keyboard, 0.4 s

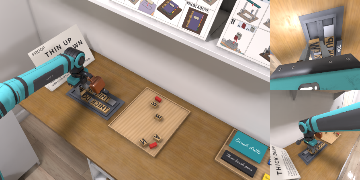R -279 1071 955, 1 100 0, 56 0 83, 33. Base. Camera 1137, 0 75 67, 100 -1 0

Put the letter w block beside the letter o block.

> a6 f17 w3 e1 x5
